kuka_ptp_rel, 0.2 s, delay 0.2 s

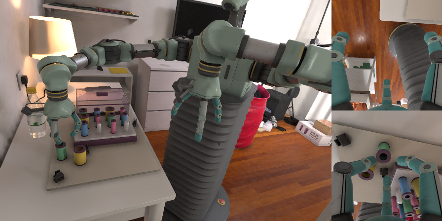R joints 85 32 -88 52 -127 106 -50, 637 -315 105, -2 -1 -100, -79 -61 2, 47, tips 0 -32 146, 27 15 146, -27 16 146. L joints 106 28 -90 108 -112 113 -47, 443 93 268, 0 0 -100, 0 -100 0, 142, tips 0 82 147, 71 -41 147, -71 -41 147. Torso joints 329. Base. Camera 950 280 553, -77 -46 -45, -56 81 14

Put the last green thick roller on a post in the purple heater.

R: PTP_REL {A1 0.02, A2 -0.16, A3 -0.07, A4 -0.29, A5 -0.01, A6 0.02, A7 0.08}
R: GRIP(46.7)
